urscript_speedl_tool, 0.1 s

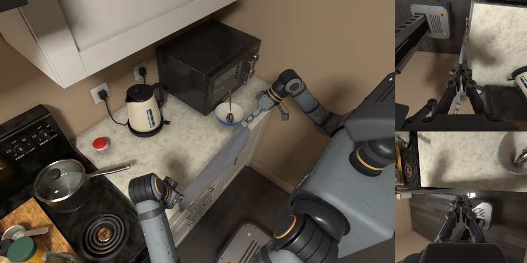R 228 695 621, -53 83 -15, 56 48 67, 2. L -37 715 302, 28 91 30, -81 6 58, 2. Camera 1816, 3 78 63, 100 -4 0

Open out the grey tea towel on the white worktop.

speedl(in_tool([-0.027, 0.036, 0.059, -0.04, -0.06, 0.01]), a=5) # right
rq_move(255) # right
speedl(in_tool([0.004, -0.007, 0.039, -0.46, 0.45, 0.22]), a=5) # left
rq_move(255) # left
